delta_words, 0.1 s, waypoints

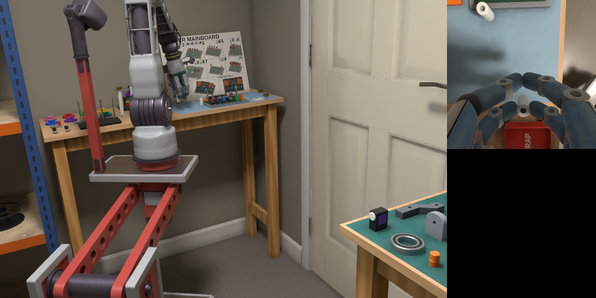R -201 347 1817, 14 99 7, 42 1 -91, 0, tips 18 -5 147, 18 8 147, -18 15 146, -18 -12 147. Base. Camera 1272, -2 32 95, 100 6 0

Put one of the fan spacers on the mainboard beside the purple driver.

R right 46 up 22 away 28 tipright 1 open 1t500504498i500496498m500494498r500507497 B500500500
